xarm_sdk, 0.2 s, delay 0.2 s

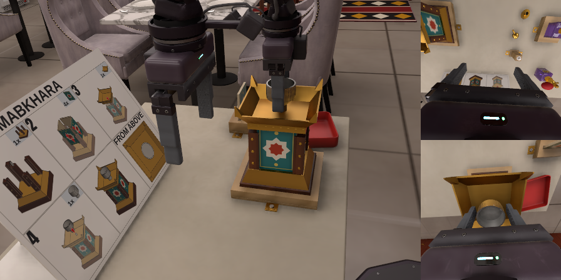R 419 76 956, -2 -1 -100, 6 -100 0, 68. L 495 332 1021, 0 0 -100, 0 100 0, 110. Camera 297 763 1296, 31 -79 -53, -94 -32 -8
right.set_servo_cartesian([419.3, 75.5, 956.3, 179.8, 1.1, 3.5])
right.set_gripper_position(527)
left.set_servo_cartesian([494.6, 332.2, 1020.9, -179.9, -0.1, -180.0])
left.set_gripper_position(850)

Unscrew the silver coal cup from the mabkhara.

right.set_servo_cartesian([419.8, 75.4, 955.7, 179.8, 1.1, 3.6])
right.set_gripper_position(455)
left.set_servo_cartesian([494.6, 332.1, 1020.9, -180.0, -0.1, -180.0])
